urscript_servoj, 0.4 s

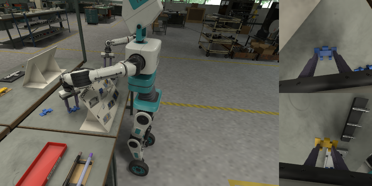R joints 87 59 -96 92 -73 74 -70, 472 -263 84, -6 34 -94, -99 -16 0, 42. L joints 95 56 -116 96 90 -63 -168, 485 318 19, 7 -4 -100, 46 89 0, 56. Torso joints 406. Base. Camera -179 1039 736, 19 -82 -55, -97 -25 5
servoj([1.5237, 1.0259, -1.6718, 1.6035, -1.2688, 1.2991, -1.2196]) # right
rq_move(172) # right
servoj([1.6665, 0.9804, -2.0333, 1.6789, 1.5671, -1.1019, -2.9288]) # left
rq_move(142) # left
set_torso([0.406])
set_base([0.000, 0.000, 0.0000])

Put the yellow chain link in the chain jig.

rq_move(196) # right
servoj([1.6661, 0.9802, -2.0335, 1.6812, 1.5654, -1.1012, -2.9254]) # left
rq_move(196) # left
